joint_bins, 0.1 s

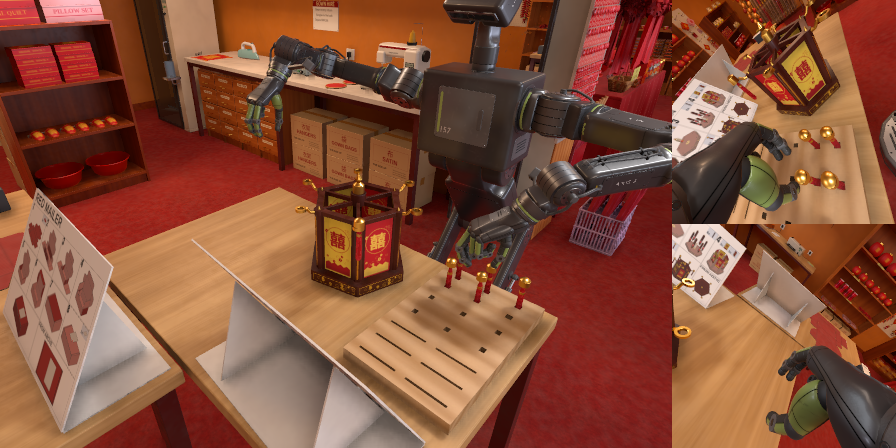R joints 137 80 -118 109 85 -71 30, 461 -396 266, 1 1 -100, 100 -1 1, 53, tips 15 13 124, 24 80 125, 6 81 125, -10 41 66, -22 39 60. L joints 96 74 -103 114 104 -48 -27, 423 252 110, 1 0 -100, -50 86 0, 38, tips 15 -21 124, 24 -73 125, 6 -74 125, -10 -40 66, -21 -40 59. Torso joints 406. Base. Camera 1169 530 626, -63 -59 -50, -68 73 0

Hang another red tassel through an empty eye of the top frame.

128 128 128 128 128 128 128 140 128 128 128 128 128 128 128 128 128 128 128 128 128 128 128 123 128 127 127 126 133 125 100 128 128 128 128 128 128 128 128 128 128 128 128 128 128 128 128 128 128 128
